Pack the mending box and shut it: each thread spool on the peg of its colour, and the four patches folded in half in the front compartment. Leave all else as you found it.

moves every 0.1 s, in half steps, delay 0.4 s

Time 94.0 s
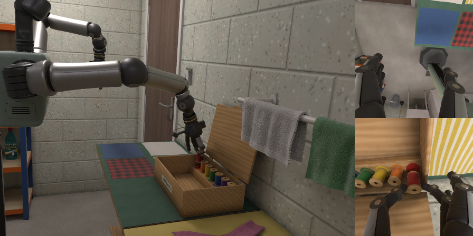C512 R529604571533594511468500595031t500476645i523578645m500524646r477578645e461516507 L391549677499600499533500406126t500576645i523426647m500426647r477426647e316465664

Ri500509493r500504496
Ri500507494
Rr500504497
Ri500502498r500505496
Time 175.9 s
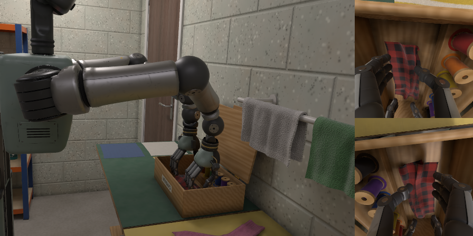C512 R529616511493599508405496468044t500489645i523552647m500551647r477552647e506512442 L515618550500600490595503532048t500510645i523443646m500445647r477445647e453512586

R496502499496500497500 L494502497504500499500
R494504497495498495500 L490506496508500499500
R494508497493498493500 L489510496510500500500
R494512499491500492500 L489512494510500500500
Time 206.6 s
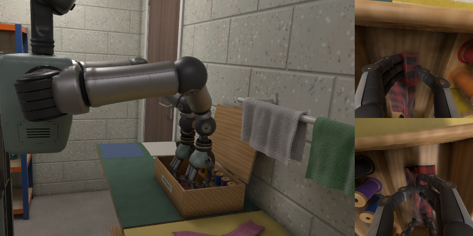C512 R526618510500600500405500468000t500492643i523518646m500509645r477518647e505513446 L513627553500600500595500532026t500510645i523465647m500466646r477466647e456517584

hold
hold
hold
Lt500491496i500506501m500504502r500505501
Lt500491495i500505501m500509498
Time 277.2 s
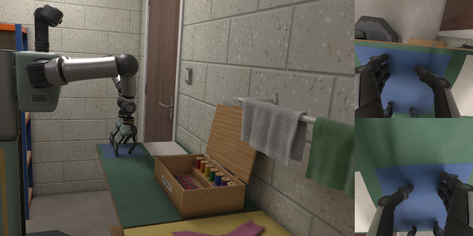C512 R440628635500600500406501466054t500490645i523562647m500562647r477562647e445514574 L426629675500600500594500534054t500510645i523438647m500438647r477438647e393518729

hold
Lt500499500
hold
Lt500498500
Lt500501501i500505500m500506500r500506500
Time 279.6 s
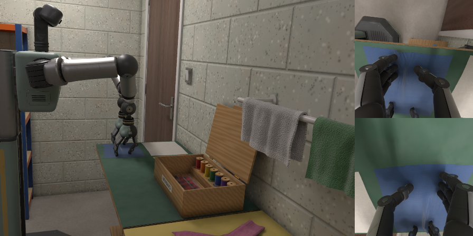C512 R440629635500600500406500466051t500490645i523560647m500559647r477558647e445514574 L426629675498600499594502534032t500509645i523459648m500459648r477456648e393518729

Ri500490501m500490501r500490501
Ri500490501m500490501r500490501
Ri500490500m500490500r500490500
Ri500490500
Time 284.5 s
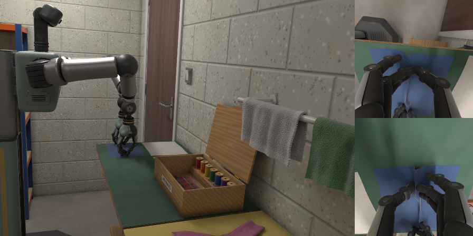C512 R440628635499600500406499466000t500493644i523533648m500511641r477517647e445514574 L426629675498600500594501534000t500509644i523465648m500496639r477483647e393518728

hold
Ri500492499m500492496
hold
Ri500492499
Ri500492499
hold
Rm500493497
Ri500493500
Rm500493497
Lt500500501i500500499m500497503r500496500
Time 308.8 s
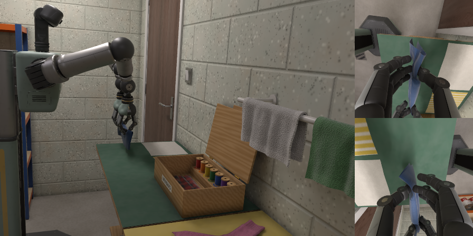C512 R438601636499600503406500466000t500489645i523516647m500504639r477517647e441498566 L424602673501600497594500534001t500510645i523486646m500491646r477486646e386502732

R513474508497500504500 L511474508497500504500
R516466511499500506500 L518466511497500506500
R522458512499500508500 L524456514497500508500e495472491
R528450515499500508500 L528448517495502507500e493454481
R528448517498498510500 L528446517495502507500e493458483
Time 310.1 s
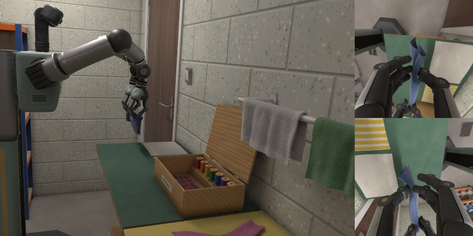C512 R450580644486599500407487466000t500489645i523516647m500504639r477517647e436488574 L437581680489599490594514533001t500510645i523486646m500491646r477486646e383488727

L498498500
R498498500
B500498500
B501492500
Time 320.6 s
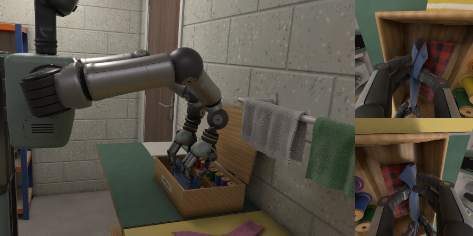C512 R520609510471596496410471467000t500489645i523516647m500504639r477517647e502507455 L506612547474595484591529530001t500510645i523486646m500492646r477486646e459509581

R515528505505500485500 L513524506506500487500
R510530504502500488500 L510526504506500487500
R506528503502502490500 L508524503506500489500
R504522503501500492500 L504518503503500492500
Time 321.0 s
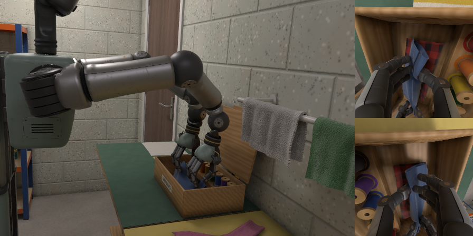C512 R526614512480598499408481467000t500489645i523516647m500504639r477517647e503510455 L511616548483598489593519531001t500510645i523486646m500492646r477486646e459511582

R502516500501500494500 L500512500503500496500
R500510500501500496500e499504508 L500506500503500496500
R498504500 L500502500e503500492
R496500499500500498500 Le503498492
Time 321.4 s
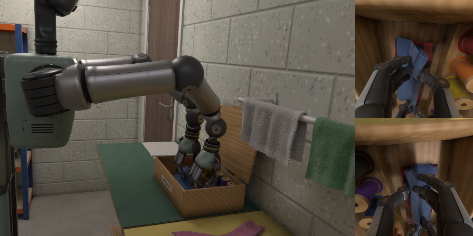C512 R529620513488599501406489467000t500489645i523516647m500504639r477517647e503513454 L514622549491599493594511532001t500510645i523486646m500492646r477486646e459513583

hold
hold
R500498500500500498500t500495500i500498500m500510507r500498500 Lt500504499i500502500m500496501r500502500
R500498500501500496500t500490499i500502500m500517509r500501500 L498498502501498496500t500509499i500499500m500491501r500499500
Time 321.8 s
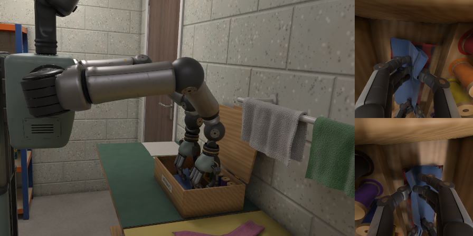C512 R529623513491600501406491467000t500489645i523516647m500504639r477517647e503513454 L515623549493600494594508532001t500510645i523486646m500492646r477486646e459513582

R500496500503500492500t500487499i500504500m500522509r500504500 L500498502503498492500t500514499i500495500m500486501r500495500
R498496500504500490500t500492500m500511503r500504500 L500498502504500489500t500513500i500491500m500487500r500491500
R500496500504502487500m500502500 L500498500504500487500t500510500i500491500m500491500r500491500
R502498500505502485500t500499500 L502498502507500485500t500505500m500496500
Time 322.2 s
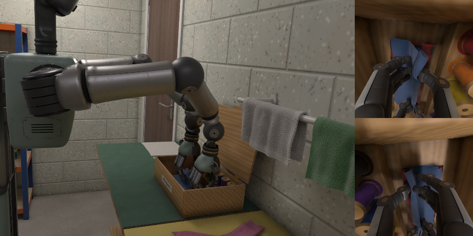C512 R530623513492600501406493467003t500487645i523516647m500508642r477516647e503513454 L515623549493600494594508532003t500511645i523486646m500491646r477486646e459513583

R502498500507500483500t500501500m500498499 L504496503507500483500
R502496502507500483500 L502496500505500483500
R502494500505502483500 L502496502505498483500
R500494502505502485500 L504496503507498485500
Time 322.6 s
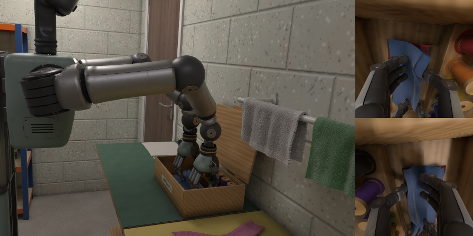C512 R530623513500600504405501468026t500478645i523520647m500522648r477520647e504512450 L515623550502600497594499533030t500524645i523478646m500477646r477478646e457511586

R500496502507500485500 L504494503507500485500
R502494500507500483500e503508482 L504494501505500483500
R502492498505500483500 L502492500505500483500
R500490500505500485500e503508484 L502490502507500485500
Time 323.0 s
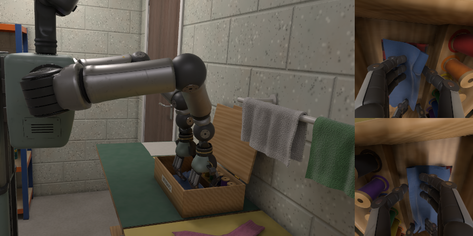C512 R531622514513599508406514468024t500479645i523520647m500520647r477520647e504510447 L517623551515599502593486533032t500526645i523476646m500476646r477476646e456510589

R502484500504502487500e502504486 L502482502504498487500
R500478500504502490500 L500478500504500490500
R498474502 L498474500
R494474499 L496474499500500500500
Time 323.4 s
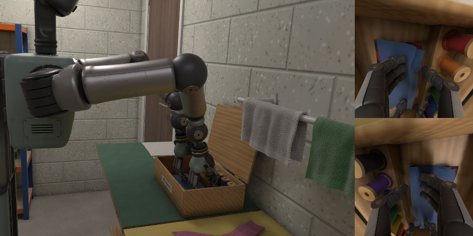C512 R532621514525596512409527469024t500479645i523520647m500520647r477520647e505511443 L518621551526596506591473532032t500526645i523476646m500476646r477476646e454509590

R492474497499500504500 L494474497497500504500
R490472496497500508500 L492474497497500508500
R490474496496498511500 L490474496496500510500
R489474496496498511500 L490474498496500511500
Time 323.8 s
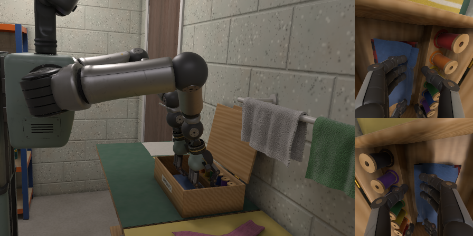C512 R532616514530594514410533471024t500479645i523520647m500520647r477520647e504509441 L518617551532595508589468532032t500526645i523476646m500476646r477476646e453506591

R489474496496500510500 L490474498496500511500
R489476496496500510500 L490476496496500510500e500484490
R486476498496500510500 L489476496498500510500e500484490
R487476496496500510500 L487476496498500510500
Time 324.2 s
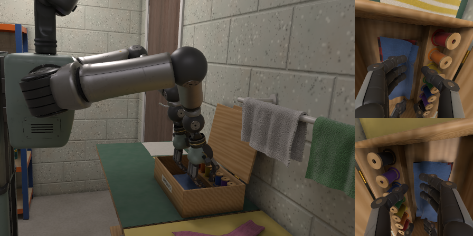C512 R531611513524596512409527469024t500479645i523520647m500520647r477520647e504506440 L517612551526596505591473533032t500526645i523476646m500476646r477476646e452503592

R487476496496500510500 L485476495496500510500
R485478495496500510500 L485478495496500510500
R485478495496500510500 L487478496496500510500
R485478495496500510500 L487478494497502508500
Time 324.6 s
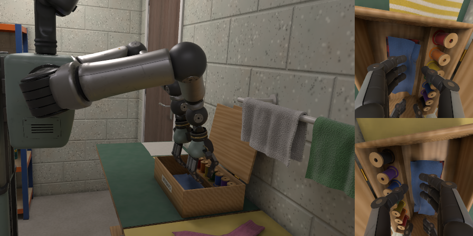C512 R528606513517598510407519469024t500479645i523520647m500520647r477520647e503503440 L515607550519598503592481533032t500526645i523476646m500476646r477476646e451499591

R487480494497498508500 L487480496497502508500
R489484496497498506500 L487484496499500508500
R490488496499500504500 L490488496
R494492497499500504500 L494492497500500502500
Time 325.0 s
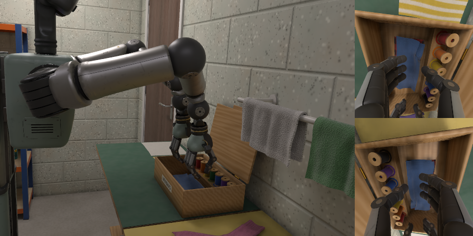C512 R525602512510599507406512468024t500479645i523520647m500520647r477520647e502501440 L512602549512599501594488533032t500526645i523476646m500476646r477476646e450497591

L496494499
hold
hold
R496498499
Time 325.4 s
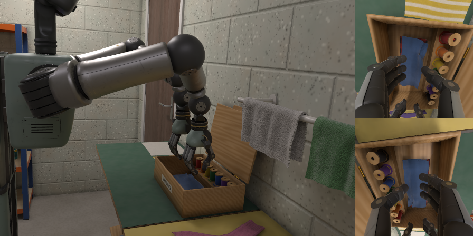C512 R523599511506600506406508468024t500479645i523520647m500520647r477520647e502499439 L510599548508600500594493533032t500526645i523476646m500476646r477476646e450496590

hold
R498498500 B500504500
B500511500
B500519500
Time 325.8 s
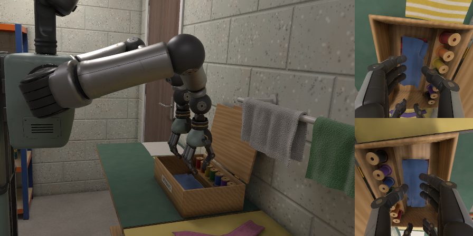C512 R523598511505600506406507467024t500479645i523520647m500520647r477520647e502499440 L510599548508600499594493533032t500526645i523476646m500476646r477476646e450495590

L495500507498500500500 B499527500
B499535500
B499541501
B499547501
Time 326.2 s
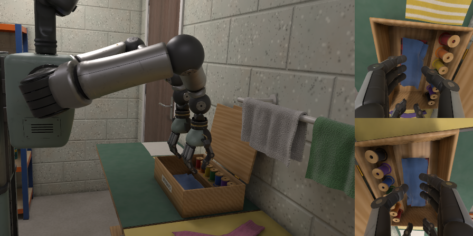C512 R522599514505600506406507468024t500479645i523520647m500520647r477520647e500499444 L509599551508600500594493533032t500526645i523476646m500476646r477476646e448495594

B499553500
B499558500
B499562501
B498565501
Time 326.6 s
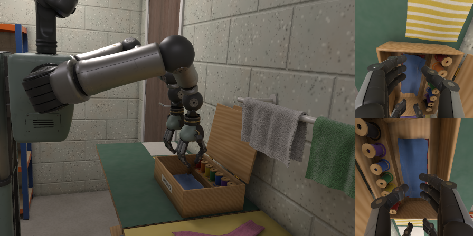C512 R516598531505600506406507467024t500479645i523520647m500520647r477520647e494499460 L502599569508600499594493533032t500526645i523476646m500476646r477476646e442496611

B498569500
B499571500
B499572501
B498571501
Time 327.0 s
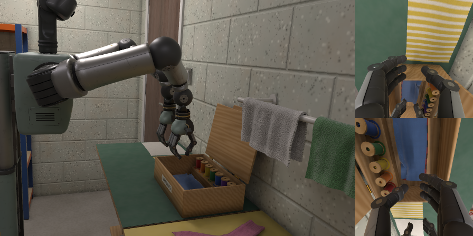C512 R507599556505600506406507467024t500479645i523520647m500520647r477520647e485499485 L493599594507600499594493533032t500526645i523476646m500476646r477476646e432496636

B498570500
B499568500
B499566501
B499563501
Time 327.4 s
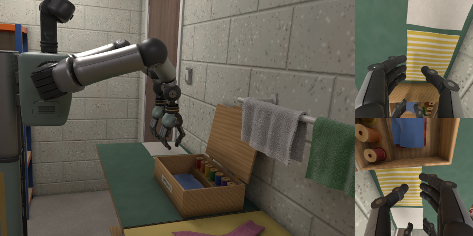C512 R495599586505600506406507467024t500479645i523520647m500520647r477520647e474499514 L482599623508600499594493534032t500526645i523476646m500476646r477476646e421496665

B499559500
B499555500
B499548500
B499541501
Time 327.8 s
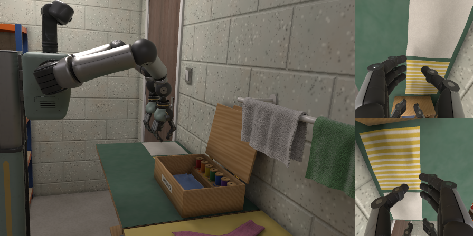C512 R485598613505600506406507467024t500479645i523520647m500520647r477520647e464499541 L472599651508600499594493534032t500526645i523476646m500476646r477476646e411496692

B499535500
B499529500
B499521500
B500513500
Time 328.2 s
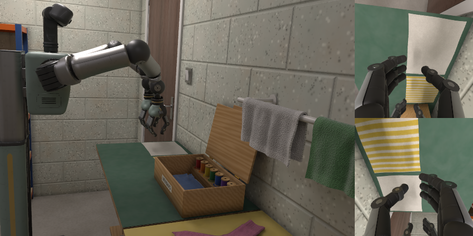C512 R477598634505600505406507467024t500479645i523520647m500520647r477520647e456499562 L464599671508600499594493534032t500526645i523476646m500476646r477476646e403496712

hold
hold
hold
hold
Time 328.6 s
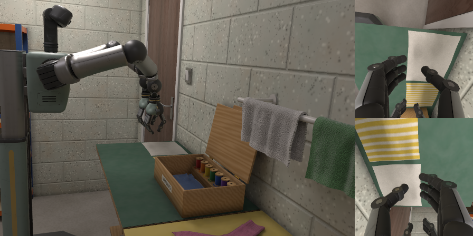C512 R474598643505600505406507467024t500479645i523520647m500520647r477520647e453499571 L460599680508600499594493534032t500526645i523476646m500476646r477476646e400496721

hold
hold
hold
hold
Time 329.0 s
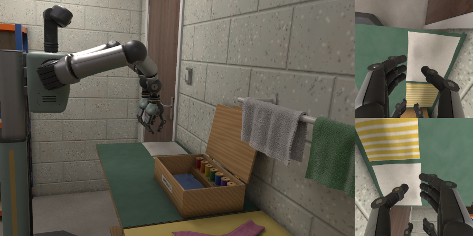C512 R474599642505600506406507467024t500479645i523520647m500520647r477520647e453499571 L461599679507600499594493534032t500526645i523476646m500476646r477476646e400496722

hold
Lt500492500i500493500m500493500r500493500
Lt500494502i500490502m500490502r500490502
Lt500494502i500490502m500490502r500490502
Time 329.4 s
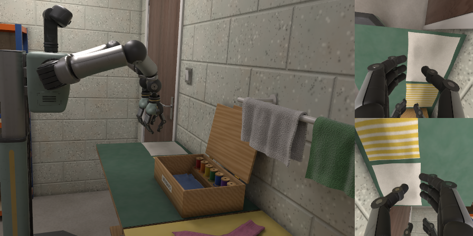C512 R474598642505600506406507467024t500479645i523520647m500520647r477520647e453499571 L461599680508600499594493534032t500526645i523476646m500476646r477476646e400496722

Lt500493501i500490501m500490501r500490501
Lt500491500i500490501m500490501r500490501
Lt500491498i500490500m500490500r500490500
Lt500494499i500490500m500490500r500490500
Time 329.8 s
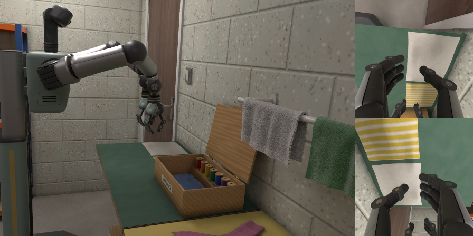C512 R474598642505600506406507467024t500479645i523520647m500520647r477520647e453499571 L461599680508600499594493534035t500520646i523468648m500468648r477467648e400496722

Lt500496499i500490500m500490500r500490500
Li500490499m500490499r500490499
Li500490499m500490499r500490499
Li500490499m500490499r500490499
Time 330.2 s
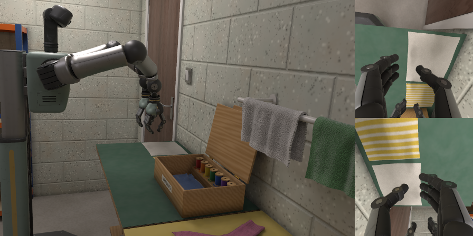C512 R474598642505600506406507467024t500479645i523520647m500520647r477520647e453499571 L461599680508600499594493534038t500512645i523456648m500457649r477456649e400496722

Li500491499m500491499r500491499
Rt500508501i500505500m500506500r500506500 Li500493499m500493499r500493499
Rt500507501i500510502m500510502r500510502 Li500496499r500496499
Rt500508500i500510502m500510502r500510502
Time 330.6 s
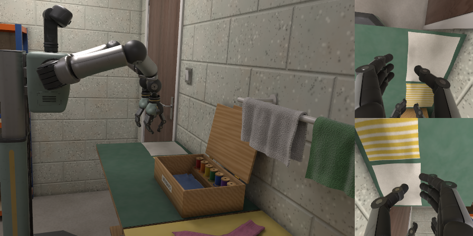C512 R474598642505600506406507467024t500479645i523520647m500520647r477520647e453499571 L461599680508600499594493534048t500510645i523444648m500444648r477444648e400496722

Rt500507499i500510501m500510501r500510501
Ri500510501m500510501r500510501
Ri500510501m500510501r500510501
Rt500502500i500510501m500510501r500510501
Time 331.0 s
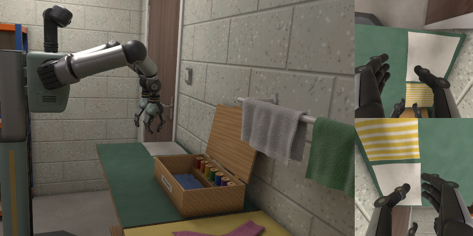C512 R474598642505600506406507467026t500485646i523528648m500528648r477528648e453499571 L461599680508600499594493534054t500510645i523438647m500438647r477438647e400496722

Ri500510500m500510500r500510500
Ri500510500m500510500r500510500
Ri500510499m500510499r500510499
Ri500510499m500510499r500510499
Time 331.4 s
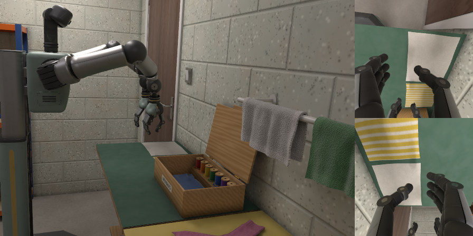C512 R474598642505600506406507467033t500489645i523539650m500540650r477539649e453499571 L461599680508600499594493534054t500509645i523437647m500438647r477437647e400496722

Ri500509499m500509499r500510499
Ri500509498m500509498r500509498
Ri500508498m500508498r500508498
R504502503i500506498 L503502505
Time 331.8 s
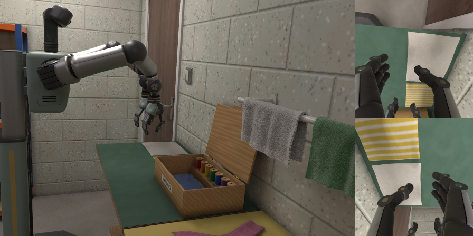C512 R474598642505600506406507467044t500490645i523551649m500552649r477551649e453499571 L461599680508600499594493534054t500509645i523437647m500438647r477437647e400496722

R511506506 L510506510500500502500
R520514512498500502500 L520514516
R528520517497500504500 L529520521501500504500
R537524523495500503500 L538526529501500504500
